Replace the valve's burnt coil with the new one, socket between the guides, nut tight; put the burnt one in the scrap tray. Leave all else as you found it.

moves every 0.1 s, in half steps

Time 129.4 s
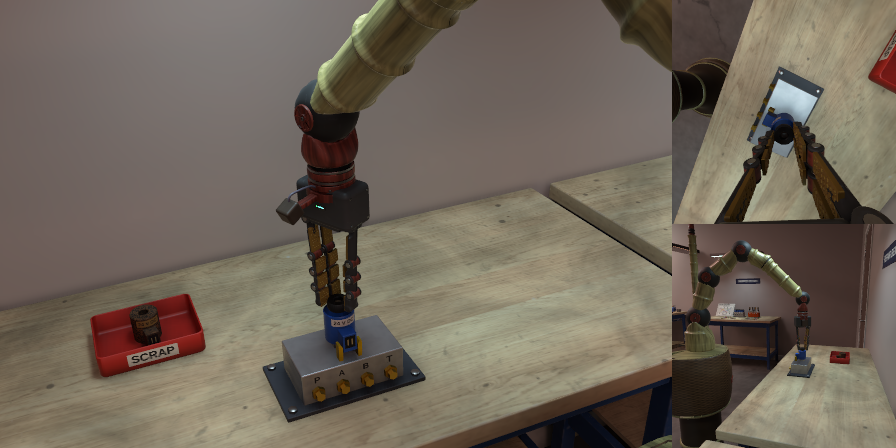C527 R496639467501600501432500573031e549506401

R500496487498612503500
R498496489498612503500
R497496490499612502500
R497496490497612500500
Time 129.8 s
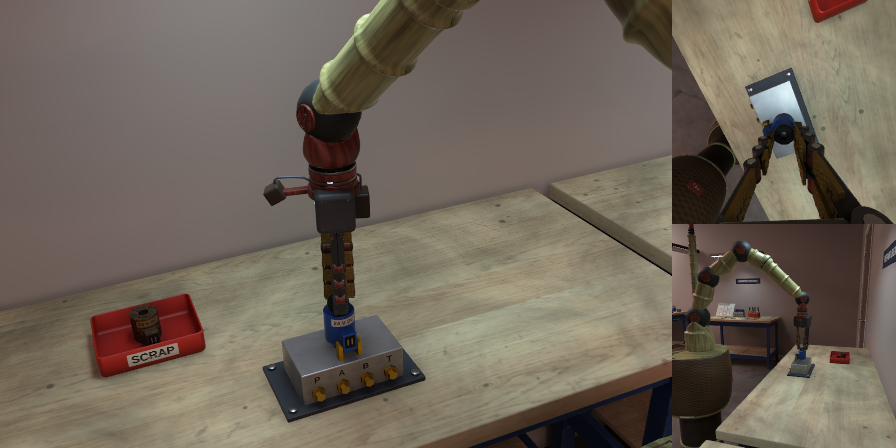C527 R496639467500600501496499600031e549506401

R498496493497606500513
R498496493499572502500
R498496493499536502500
hold
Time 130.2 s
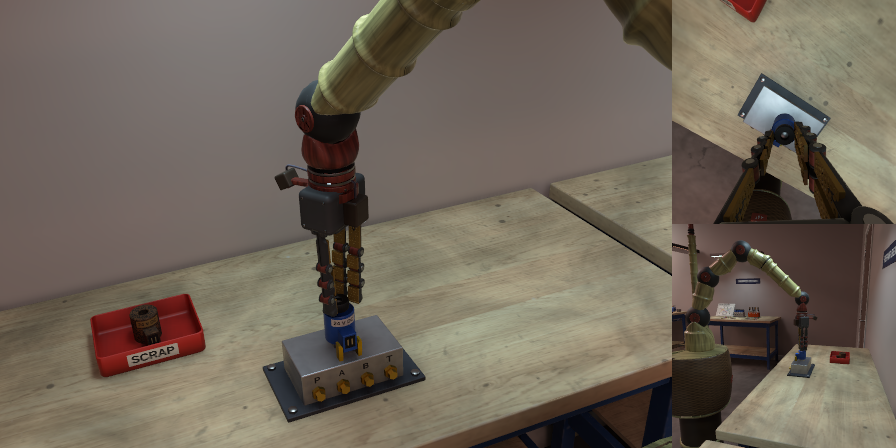C527 R495639466500600501557499582036e549506401

hold
hold
hold
hold
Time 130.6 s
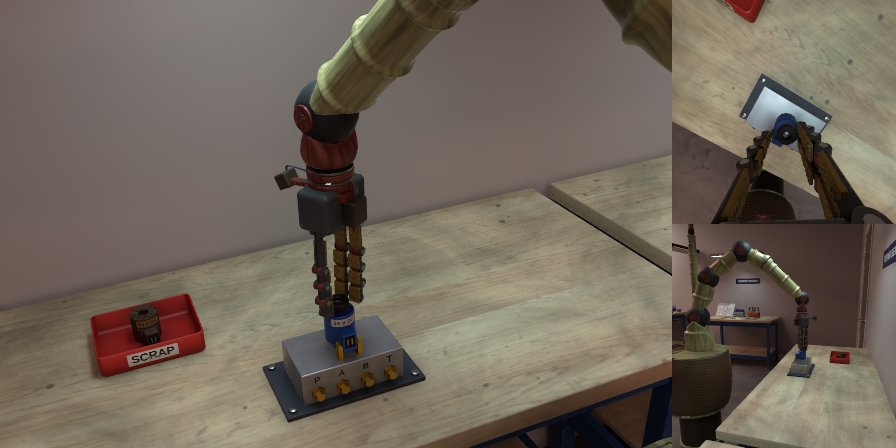C527 R495639466500600500558500581044e549507401

hold
hold
hold
R503498500500454500500
R503498500500408500500
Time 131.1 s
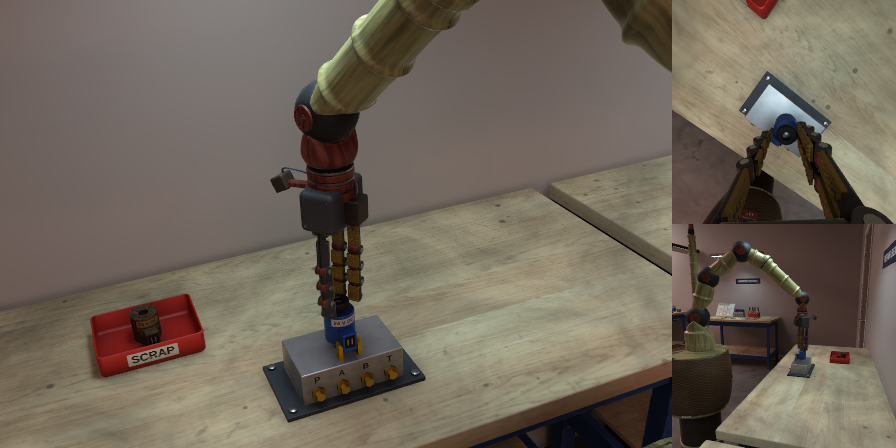C527 R495639466500600500548500588044e549507401

R503496500502390501500
R503496500502388501500
R503496500500386500500
R503496500500386500500
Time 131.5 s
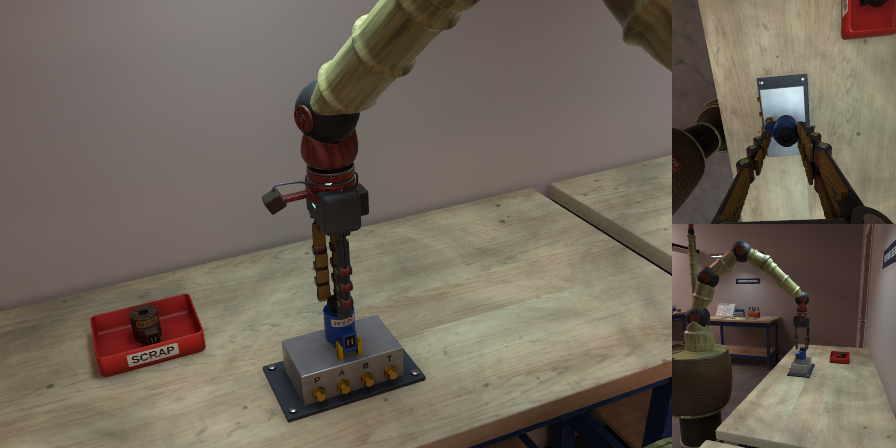C527 R495639466500600500459500591044e549507401

R503496500500388500500
R503498500500388500500
R503498500500388500500
R503496500500388503500
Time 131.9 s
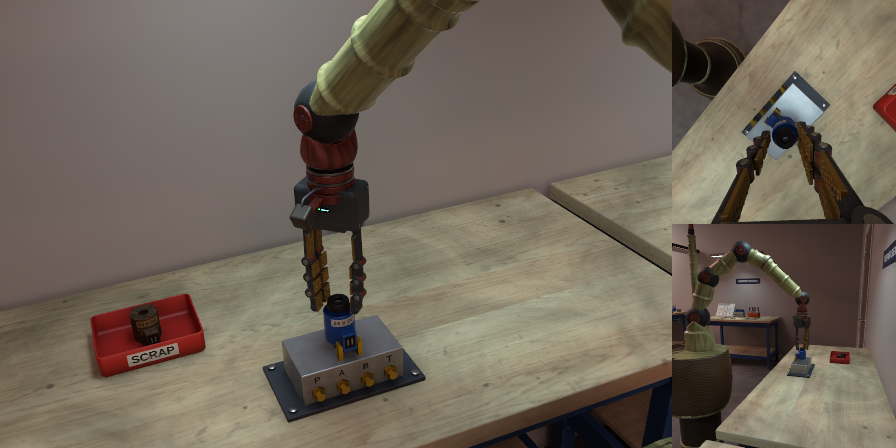C527 R495639466500600500405500532044e549507401

R503496500500386503500
R504496501500386500500
R503498500501388498500
R503498500502388501500
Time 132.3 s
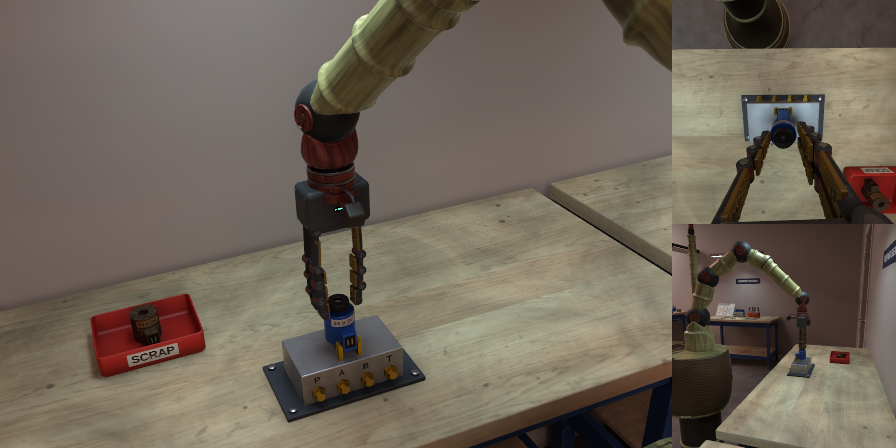C527 R495639466500600500413500452044e549507401

R503496500502388501500
R503496500502388501500
R503496500500386500500
R503498500500386500500
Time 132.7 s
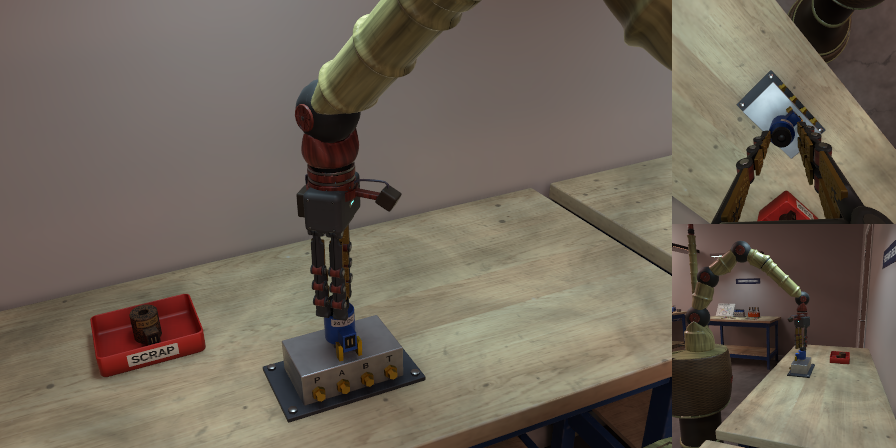C527 R495639466500600500467500406044e549507401

R503498500502388501500
R503498500502388501500
R503496500502388501500
R503496500500388500500
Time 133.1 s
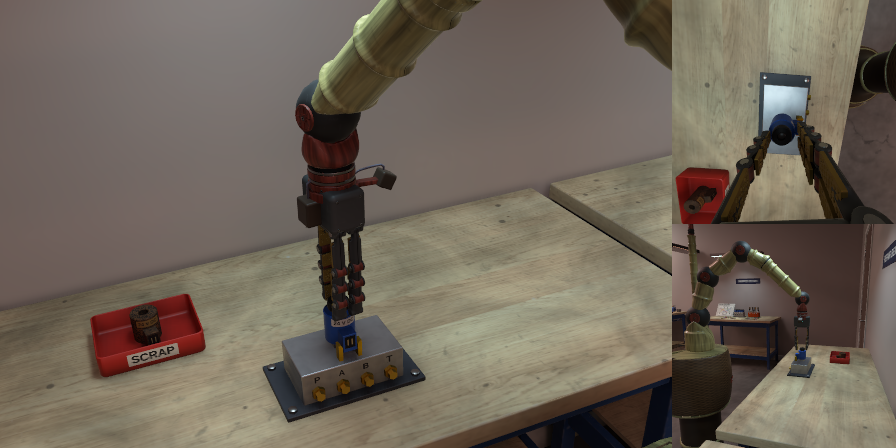C527 R495639466500600500555500417044e549507401

R503496500500386500500
R503498500502386501500
R504498498502388501500
R504496498502388501476
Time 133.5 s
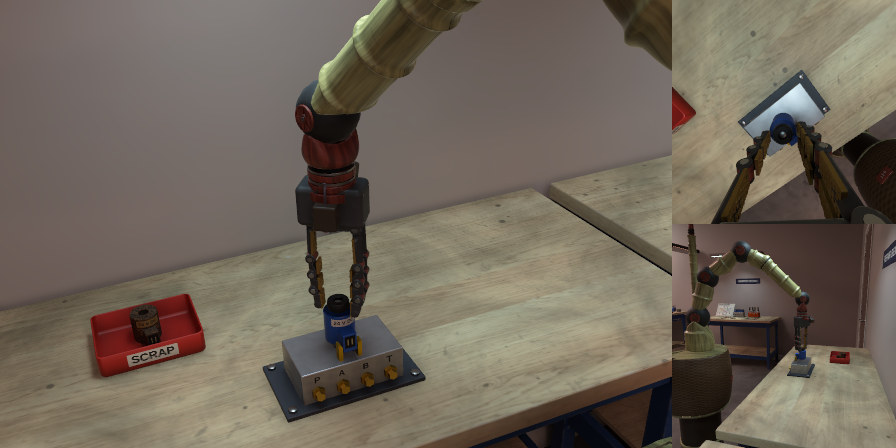C527 R495639466500600500599500485044e549507401

R501496498502388501500
R501498498502394501500
R503498500500432500500
R503496500
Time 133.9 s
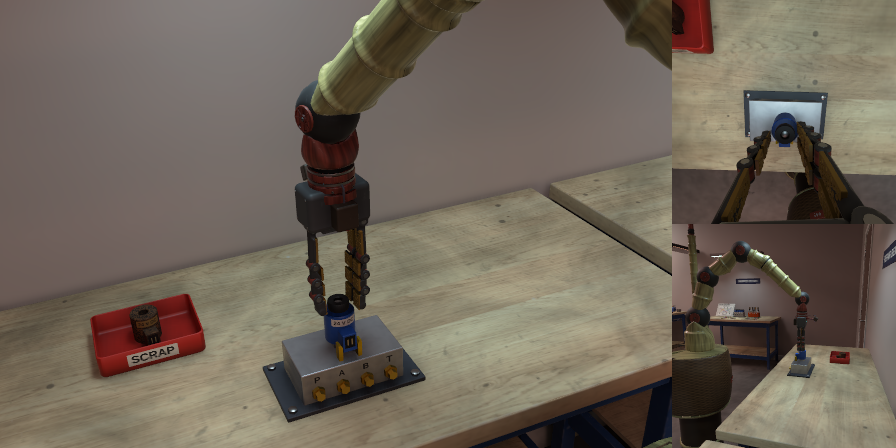C527 R495639466500600500590500544040e549507401

hold
hold
hold
hold
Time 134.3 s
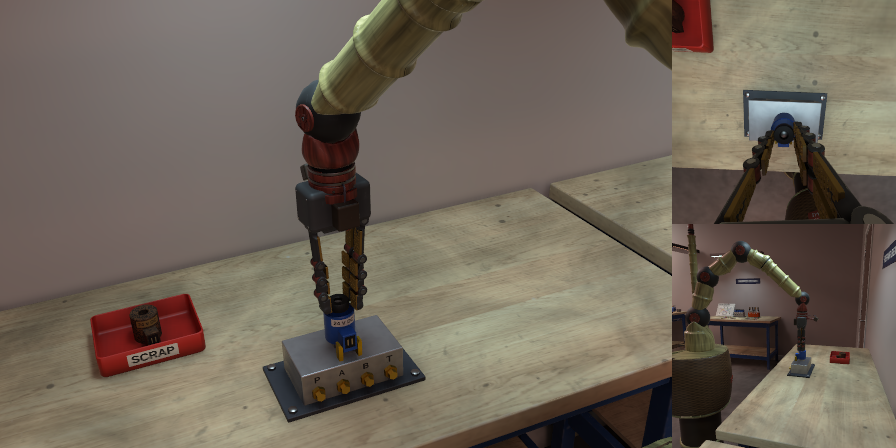C527 R495639466500600500590500544031e549507401

R501496498500544500500
R501496498500590500500
R501496498500612500500
R503496500500612500500
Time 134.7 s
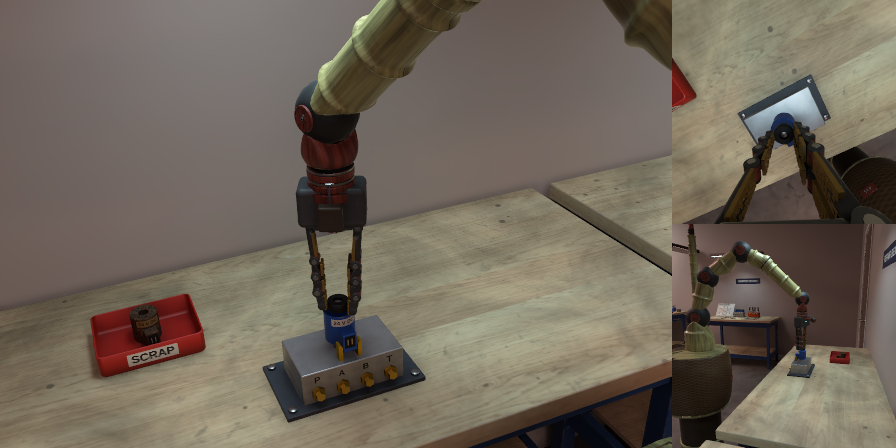C527 R495639466500600500599500483031e549507401

R504496498500612500500
R506496499498612499500
R507496498497612500500
R508496496497612500500
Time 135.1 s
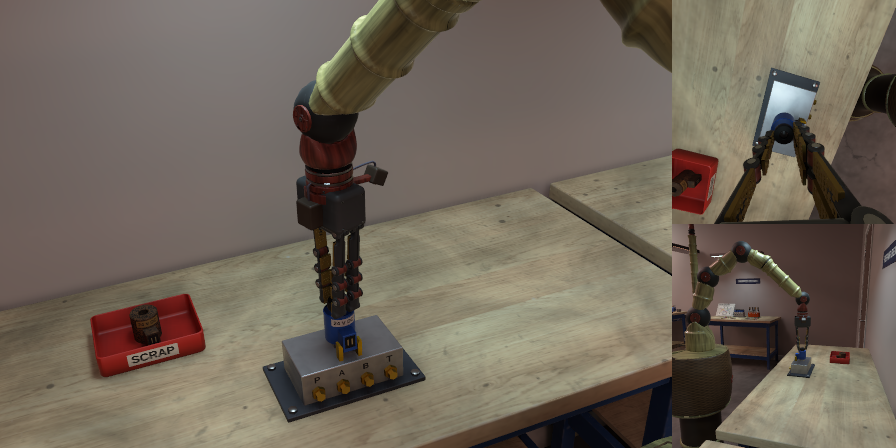C527 R494639466499600500555501417031e549507401

R508496496498612499500
R509496494498612499500
R510496493498612499500
R510496493497608498500
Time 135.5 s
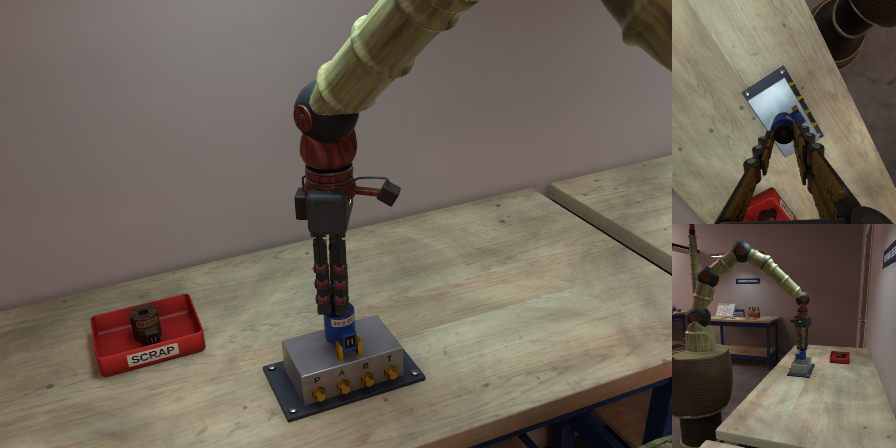C527 R494639467499600501477501403031e550507400

R510496490496582499500
R510496490496554499500
R511496488496542499500
R510496487496538499500
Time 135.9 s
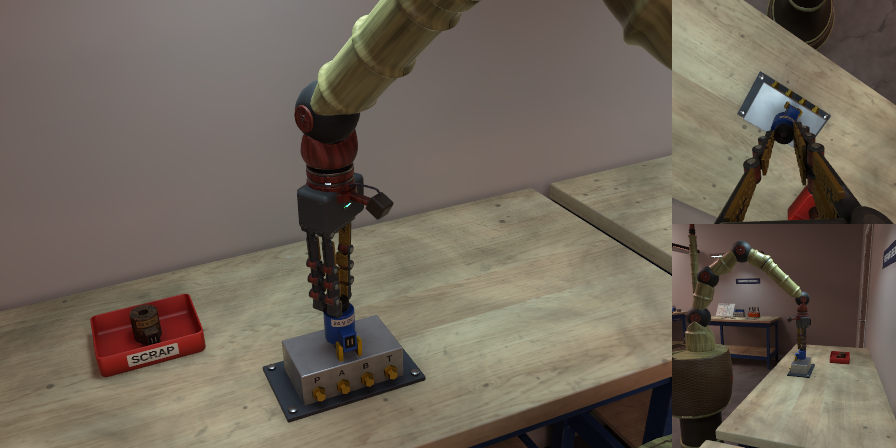C527 R494639467499600502440501420031e550507400

R510496487494536498500
R510496487494542498500
R510496487494568498500
R508496486493594500500
